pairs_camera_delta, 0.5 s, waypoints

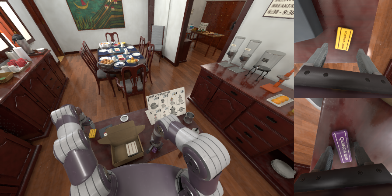R 79 409 824, 8 64 76, -82 -40 42, 56. L -508 264 854, 0 72 69, -99 11 -12, 77. Base. Camera 883, 0 -72 -69

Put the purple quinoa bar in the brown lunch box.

R: position x=+1 y=-1 z=-1 rotation rx=+0.4 ry=+0.1 rz=+0.0 grip=-29 | L: position x=+0 y=+0 z=+0 | base forward=+0 left=+0 turn_left=+0.0
